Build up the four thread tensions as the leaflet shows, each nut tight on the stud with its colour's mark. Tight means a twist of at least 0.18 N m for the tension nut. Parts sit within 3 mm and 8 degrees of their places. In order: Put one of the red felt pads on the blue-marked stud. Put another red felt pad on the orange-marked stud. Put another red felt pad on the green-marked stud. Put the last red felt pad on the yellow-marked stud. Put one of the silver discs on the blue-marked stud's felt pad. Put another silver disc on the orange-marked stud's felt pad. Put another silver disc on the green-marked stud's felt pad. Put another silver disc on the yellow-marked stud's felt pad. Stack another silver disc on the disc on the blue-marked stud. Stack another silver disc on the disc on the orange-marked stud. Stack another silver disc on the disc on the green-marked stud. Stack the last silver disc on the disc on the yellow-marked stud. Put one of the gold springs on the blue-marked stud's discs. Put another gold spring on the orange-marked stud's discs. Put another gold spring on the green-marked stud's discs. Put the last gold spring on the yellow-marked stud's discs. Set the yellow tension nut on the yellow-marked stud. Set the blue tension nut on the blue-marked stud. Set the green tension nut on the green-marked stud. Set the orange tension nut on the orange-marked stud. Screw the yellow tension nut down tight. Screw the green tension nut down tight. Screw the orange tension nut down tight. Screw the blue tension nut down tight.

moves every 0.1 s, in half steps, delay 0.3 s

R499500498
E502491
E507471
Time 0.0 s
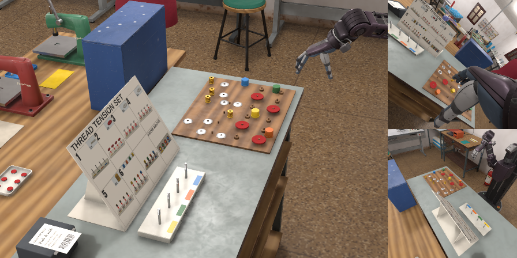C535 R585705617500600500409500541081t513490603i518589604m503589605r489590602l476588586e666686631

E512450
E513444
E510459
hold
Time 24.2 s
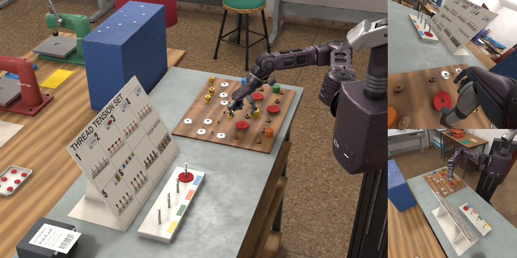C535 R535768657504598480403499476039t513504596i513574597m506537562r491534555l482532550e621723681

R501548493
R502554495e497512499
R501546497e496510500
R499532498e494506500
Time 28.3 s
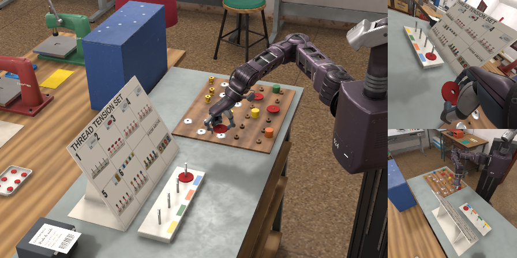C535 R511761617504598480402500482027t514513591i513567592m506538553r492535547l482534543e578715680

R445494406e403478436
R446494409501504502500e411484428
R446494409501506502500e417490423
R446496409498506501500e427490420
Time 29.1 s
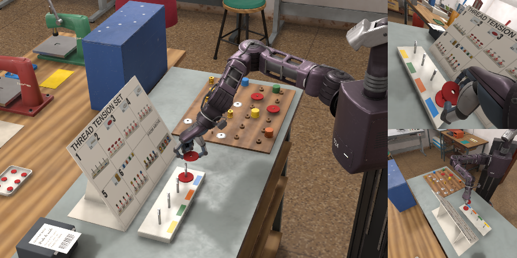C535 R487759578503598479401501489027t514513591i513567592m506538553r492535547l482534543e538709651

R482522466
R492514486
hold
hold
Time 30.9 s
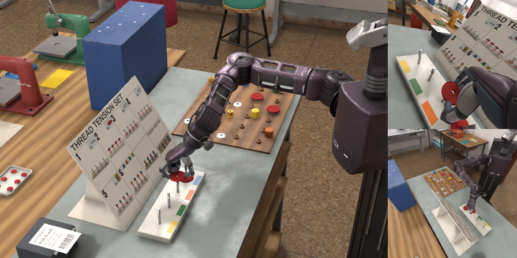C535 R480765566502598479400500491027t514513591i513567592m506538553r492535547l482534543e531712638

hold
hold
hold
R501496497
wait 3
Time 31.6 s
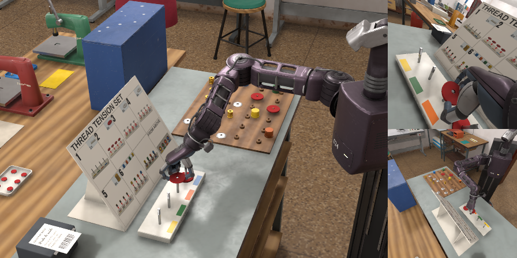C535 R480766566502598479400500491027t514513591i513567592m506538553r492535547l482534543e531713638

R504528499
R504554499e499524496
R502558499e497524493
R502546499t499508499i501490497r500501499l500501500
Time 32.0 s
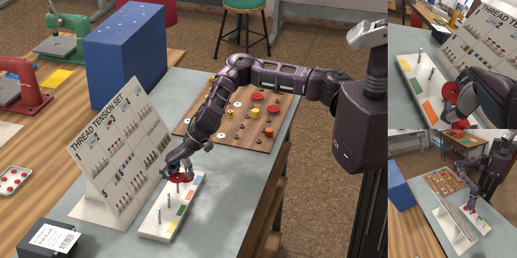C535 R480766566502598479400500491027t514513591i513567592m506538553r492535547l482534543e531712638

Rt500503500i501496500r500501500
R502502499t500499500i500501500r500499500l500499500
R502494499t500498501i500503501r500499500l500499500
R502492499t501500500i500501500
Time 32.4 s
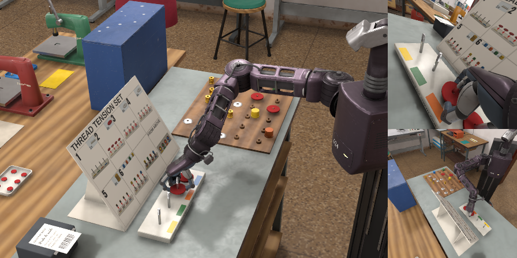C535 R480778566502598480400500491028t513512591i513567591m506538553r492536547l482535543e530717637

R502492499t500498500i500501500
R504492499t500494505i500507507m500499502r500500501l501500501
Rt499492508m500499506r500499503l501500503
Rt500494506i500505505m500498506
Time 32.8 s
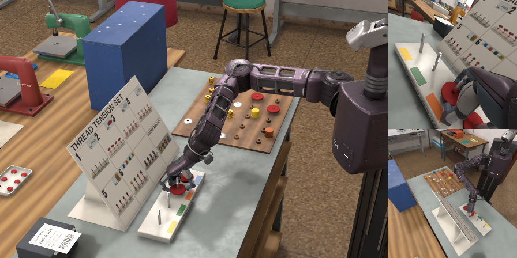C535 R480777566502598479400500491031t513510592i513570592m506538553r492535547l481534543e530717637

Rt500497502m500500505r500499505l500499505
Rt500499500m500500504r500500504l500499503
R501494497r500500503l500499503
R501472497i500499500r500500502
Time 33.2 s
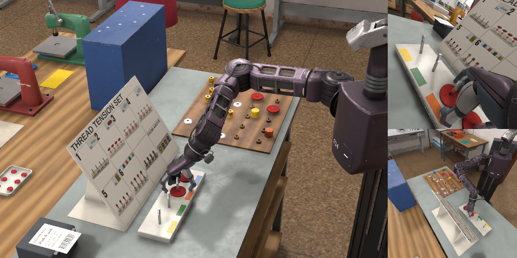C535 R480776566502598479400500491041t513503599i513577599m506536559r492534550l482534546e530717637

R502444499r500500502
R503414501
R507400506t500502498i500498498e507448512
R521416537500504500500t500505500i500495500e522456539
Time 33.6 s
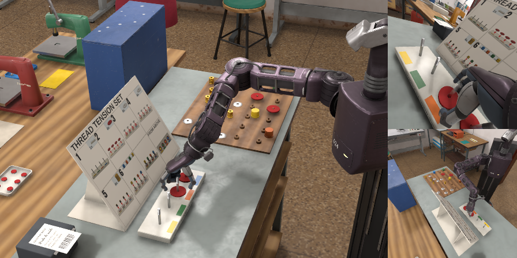C535 R480772565502598479400500491042t513502599i513577599m506536562r492534554l482532549e530716637

R537444571500506500500t500501498i500499498e541472570
R551474594500508500500t500504500i500496500e555494588
R556490601500508500500t500499499i500502499e564504589
R557504598501508497500e571510586
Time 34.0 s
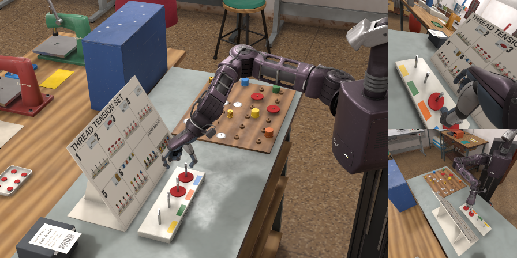C535 R482755571501598479400500493037t513505598i513573599m506536562r492534555l482532549e533707642

R559508599501510497500
R561508598502510499500
R563508598500510500500
R565510597500510500500
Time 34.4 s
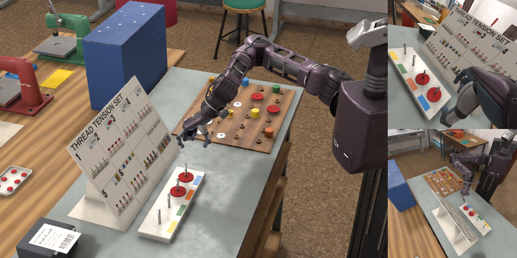C535 R494753592500598479400500499038t513505597i513574598m506536562r492534555l482532549e546707660

R564510595501512497500
R566510594501512497500
R567510592502510499500
R569510591502510499500e633532526
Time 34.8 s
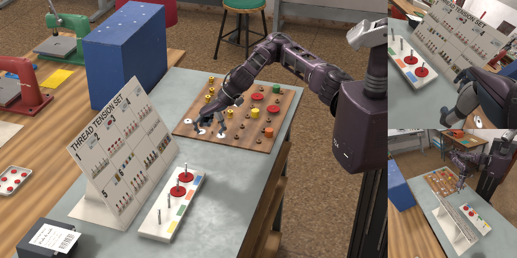C535 R507755613497598479400499507039t513504597i513575597m506536562r492534555l482532549e566712676

R571508590501512497500e632534512
R573508589499512498500e635536498
R573508585500510500500e632526486
R572508583502510499500e628520476
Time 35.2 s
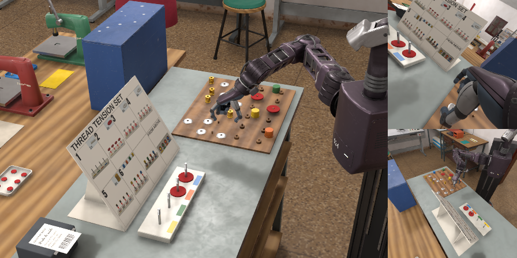C535 R521757633496598479401499515039t513504597i513575597m506536562r492534555l482532549e593718684

R575508584502512499500e617516464
R577508583499512498500e612510457
R574510578499510498500e598506454
R555506557502506499500e569504463
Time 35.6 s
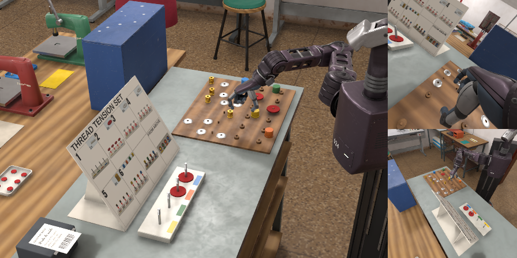C535 R537758652494598480403499523039t513504597i513575597m506536562r492534555l482532549e621724681

R536506537502504499500
R525506524
R524504523501504497500
R524504523e523464488
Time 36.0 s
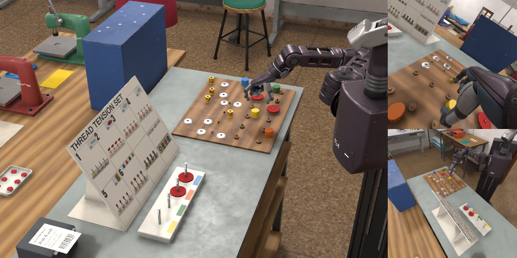C535 R551760667493598480404499529039t513504597i513575597m506536562r492534555l482532549e642726672

R524506523500502500500
R523508519e508342493
R520506518498502501500e465258494
R520506518e442284491
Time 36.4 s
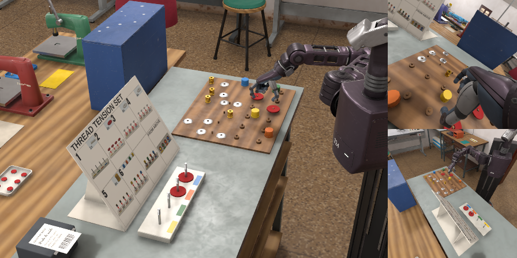C535 R557761673494598480405500531039t513504597i513575597m506536562r492534555l482532549e649721668

R519508520500504500500e448372489
R521508520503504501500e464434491
R521508520503504501500e476462494
R521514520e487484499
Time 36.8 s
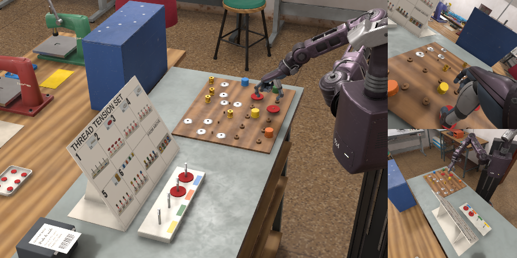C535 R561762676493598480405500532039t513504597i513575597m506536562r492534555l482532549e644689667

R520524518500502500500
R517524515500502500500
R509514505
hold
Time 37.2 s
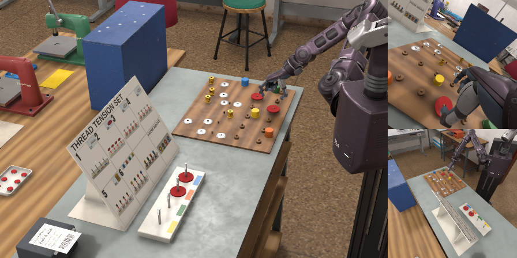C535 R566765681492598481406499534039t513504597i513575597m506536562r492534555l482532549e638679665

hold
hold
hold
hold
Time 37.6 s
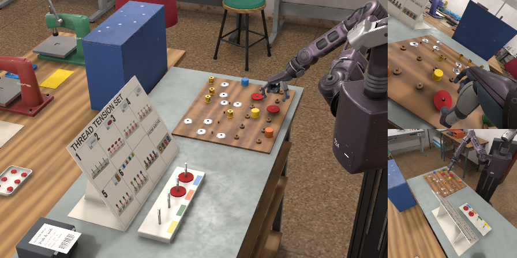C535 R567768683492598481406499535039t513504597i513575597m506536562r492534555l482532549e640682666

R497500497
hold
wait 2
R497524497
R496550495
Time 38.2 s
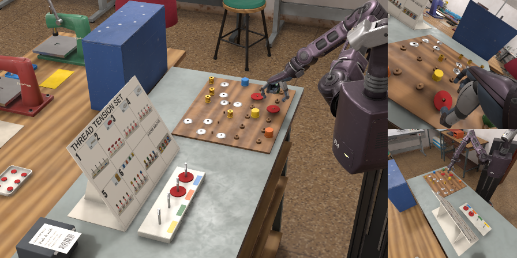C535 R567768682492598481406499535039t513504597i513575597m506536562r492534555l482532549e639682666

R497558497
R499548498
R499530498
R499514496
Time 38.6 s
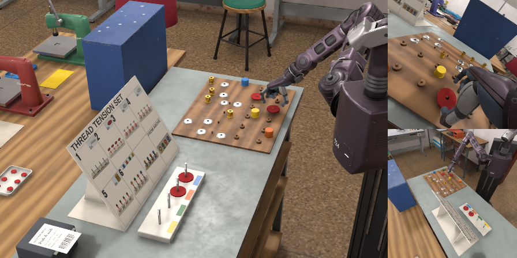C535 R567775682492598480406499535039t513504597i513575597m506536562r492534555l482532549e637684669

R499506496
hold
hold
Rt500502497i500495494
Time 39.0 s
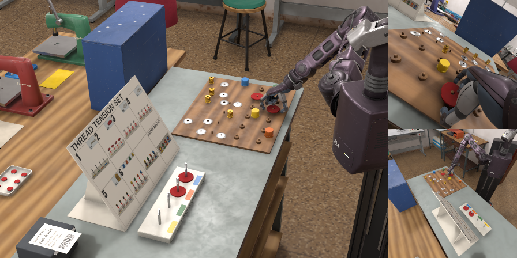C535 R567780682492598481406499535039t513504597i513575597m506536562r492534555l482532549e635689672

Rt500504494
Rt500504495i500496495
Rt500504497i500496499
Rt500503500i500498500
Rt500511499i501490498m500500499r500500499l501501499
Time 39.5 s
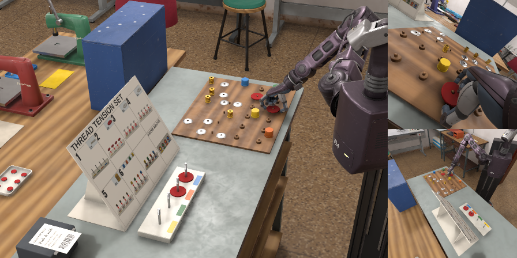C535 R567781682492598480406500535033t513508592i513570592m506536562r492534555l482532549e635689672

Rt501519496i502483494m500500497r500500497l501501498
Rt502523493i504479491
R499498498t502519495i503482493m500500497l500500498
R499490498i503482494m500500497r500500498l500500498
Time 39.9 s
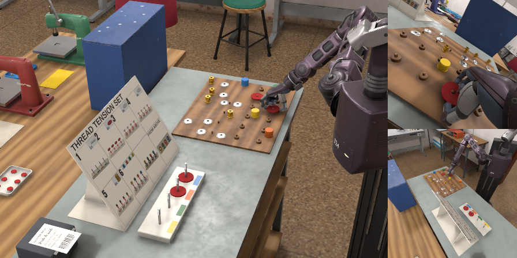C535 R567781682492598481406499535027t513512591i513567591m506536561r492534555l482533549e635689672

R499482496t501516495i502483495r500500498
R499474496t500515496i502485496m500500497r500500498l500500498
R499470496t500513496i502486496r500500498
R497462499i502486496m500500498r500500498l500501498
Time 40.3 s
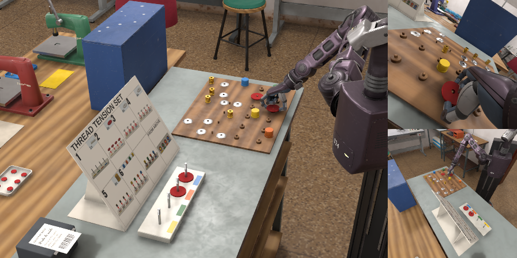C535 R567780682492598481406499535026t514513591i513567591m506536557r492534552l482533546e635688672

R499458498t501512497m500501498r500501498
R499472498t500511497i502487497
Rr500501499l500501499
Rm500501499
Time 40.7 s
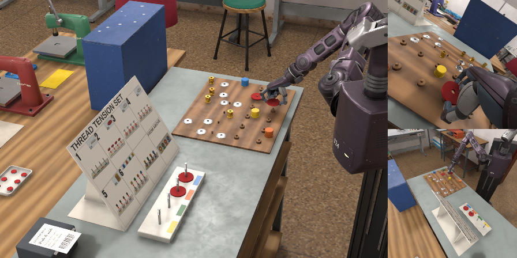C535 R567772682492598481406499535026t513513591i513567591m506536554r492534549l482534544e637684669

Rr499501499
hold
hold
Re509512501
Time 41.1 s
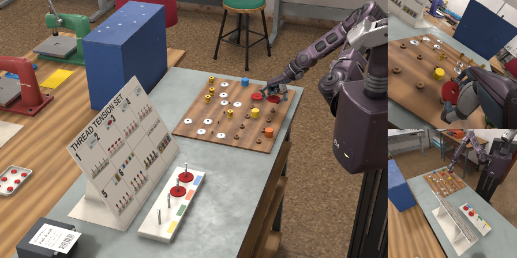C535 R567770682492598481406499535027t513513591i513567591m506538553r491535548l482535543e639683667

Re517522500
Re523530499
Re527536498
Re521530498
hold
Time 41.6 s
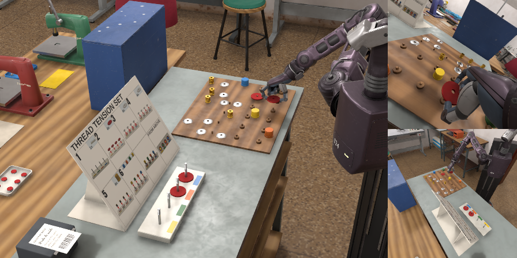C535 R567770682492598480406499535027t513513591i513567591m506538553r491535548l482535543e640685667

hold
R487480484499498498500
R474464467499494498500e474458500
R454462445502490499500e441430502
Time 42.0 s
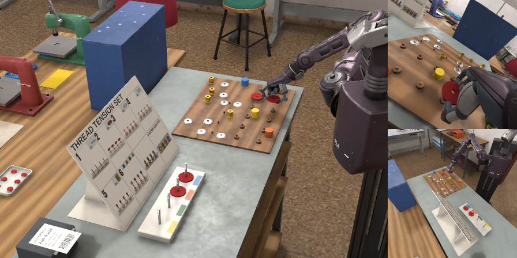C535 R567770682492598481406499535027t513513591i513567591m506538553r491535548l482535543e644690667

R439470428503486501500e398408504
R432482417500484500500e357400497
R434492417498482501500e344414487
R433496415498482501500e354444481
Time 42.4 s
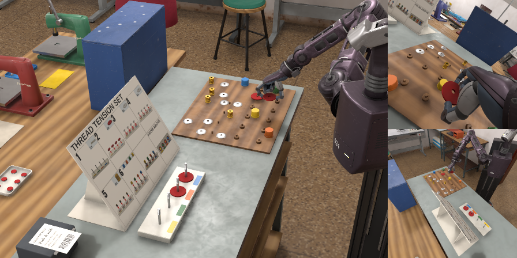C535 R560764675494598481405500530027t513513591i513567591m506538553r491535548l482535543e638680667

R432496411498480501500e373466478
R429496410501480502500e384480473
R429498408499478503500e395488469
R428496406499478503500e403494463
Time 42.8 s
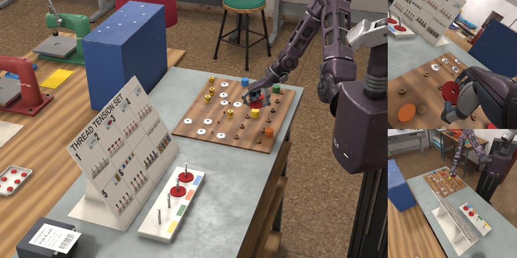C535 R546762657497598480401501517027t513513591i513567591m506538553r491535548l482535543e606662664

R430494407501478502500
R432494407501476502500
R432494407499476503500
R430494405499476503500
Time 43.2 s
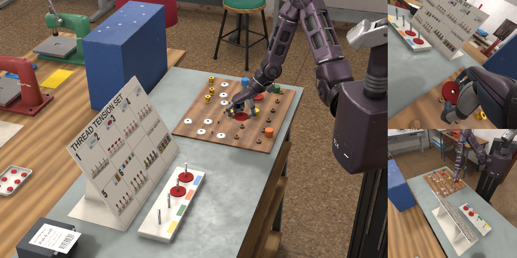C535 R531761638501598479400501501027t513513591i513567591m506538553r491535548l482535543e582658656

R431494405499476503500e442512463
R433494404499476503500e450520473
R432492407501476502500e453524480
R432492407501476502500e453530484
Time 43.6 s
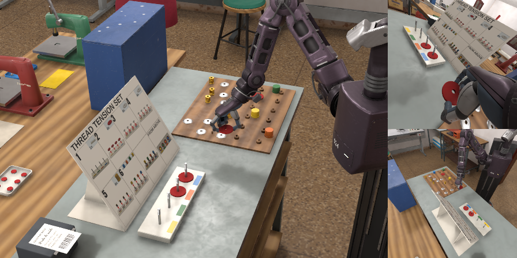C535 R517761618504598480401501483027t513513591i513567591m506538553r491535548l482535543e565658645

R443492417497478503500e458530487
R468494453e479518496
R488494486499496503500
hold
